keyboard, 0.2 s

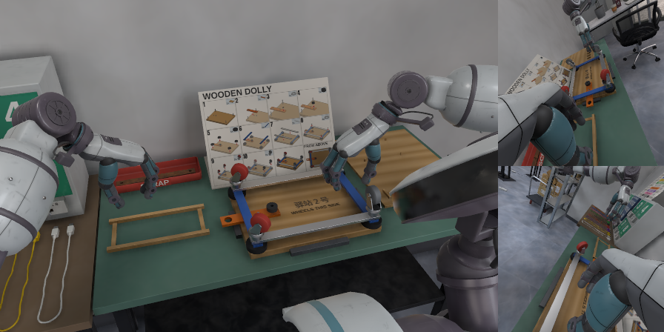R 241 607 806, 0 100 0, -98 0 -20, 58, tips 21 19 154, 30 98 155, 6 99 155. L -274 558 700, 0 100 0, -83 0 -56, 42, tips 21 -27 153, 29 -90 155, 5 -89 155. Base. Camera 771, -1 57 82, 100 3 0

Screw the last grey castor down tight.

R> d16 r4 q2 x5 middle 0 -3 -1 L> x1
